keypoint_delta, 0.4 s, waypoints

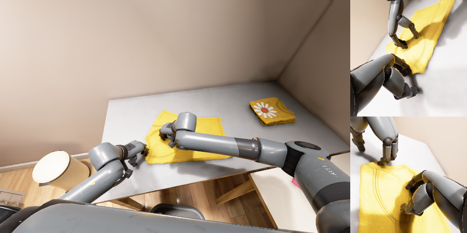R -30 603 329, 10 99 -8, -76 12 63, 43, tips 16 17 123, 26 77 125, 6 77 124, -15 77 121. L -166 608 236, -2 100 -6, -49 -7 -87, 44, tips 16 -17 123, 26 -77 125, 6 -77 125, -15 -77 121. Base. Camera 1407, 0 78 63, 100 0 0

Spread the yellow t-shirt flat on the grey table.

R505485503502498496496500502t500500500i500500500m500500500r500500500 L500502502496499493500501501t500500500i500496500m500500500r500500500 B500500500
